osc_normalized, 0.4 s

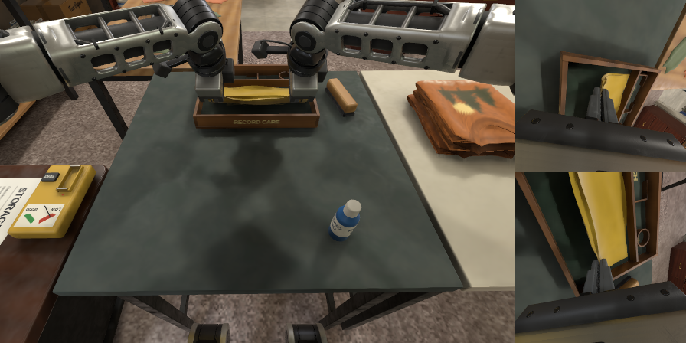R 612 -87 53, 45 0 -90, 90 1 45, 3. L 613 92 52, 45 0 -89, 89 0 45, 2. Base. Head 0 52. Camera 115 0 393, 62 0 -78, 0 -100 0

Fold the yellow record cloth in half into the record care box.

[-0.050, 0.004, -0.052, -0.001, 0.038, 0.001, 1.00, -0.043, -0.001, -0.048, -0.001, 0.032, 0.001, 1.00, 0.000, 0.000, 0.000, 0.000, 0.000]
